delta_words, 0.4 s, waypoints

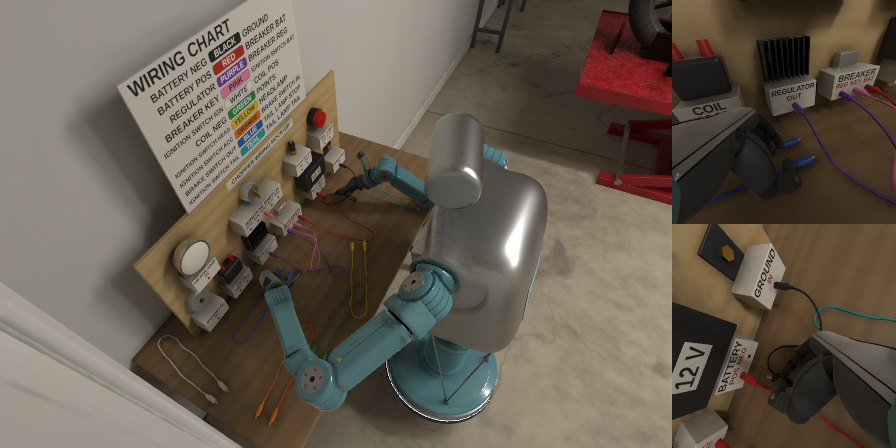R -61 1058 991, -89 36 -27, 10 75 66, 1, tips 19 34 106, 18 56 108, 6 44 65. L -246 1097 656, 28 82 50, 87 0 -49, 11, tips 18 -29 106, 18 -65 107, 6 -44 74. Base. Camera 1927, -5 78 62, 100 6 0

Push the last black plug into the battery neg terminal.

R left 11 down 9 away 11 tipnear 9 cw 7 tipright 9 close 1t500503498i500496498m500500500 L right 0 close 1t500500500i500500500m500500500
